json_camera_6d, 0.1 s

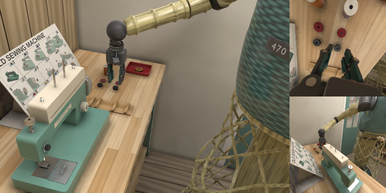R -135 -86 1188, -8 81 57, 97 19 -13, 38. Base. Camera 694, 9 -81 -58
{"arm": {"position": [-0.135, -0.086, 1.188], "rotation": [0.218, -0.548, 0.807, 0.973, 0.190, -0.134], "gripper": 0.038}, "base": [0.000, 0.000, 0.000]}

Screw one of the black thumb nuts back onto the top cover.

{"arm": {"position": [-0.137, -0.068, 1.201], "rotation": [0.218, -0.548, 0.808, 0.972, 0.192, -0.132], "gripper": 0.038}, "base": [0.000, 0.000, 0.000]}
